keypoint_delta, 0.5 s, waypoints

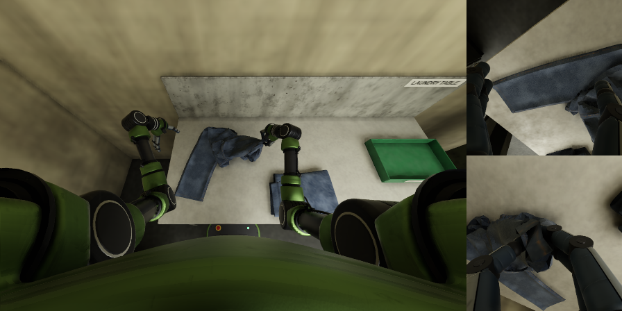R 192 785 489, -9 99 12, 56 15 -81, 3, tips 0 -23 144, 12 -6 144, -12 0 145. L -367 742 474, -1 100 0, 61 1 79, 126, tips 0 75 145, 12 -74 147, -12 -74 147. Base. Head 0 63. Camera 985, 0 89 45, 100 0 0

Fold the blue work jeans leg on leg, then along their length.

R568437498492495512486497520t500522491i500487492m500484491 L500500500 B500500500
